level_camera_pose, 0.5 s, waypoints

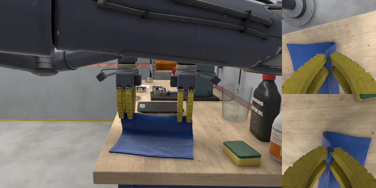R 142 241 701, 0 100 -4, -16 -4 -99, 3. L -47 241 734, -1 100 -4, 16 4 99, 3. Camera 1217, 0 22 98, 100 0 0
R536560425500600496484496401003 L488560433499600496516504599003

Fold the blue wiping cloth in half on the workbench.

R535561419500600497484497401001 L488561427499600497516503599002
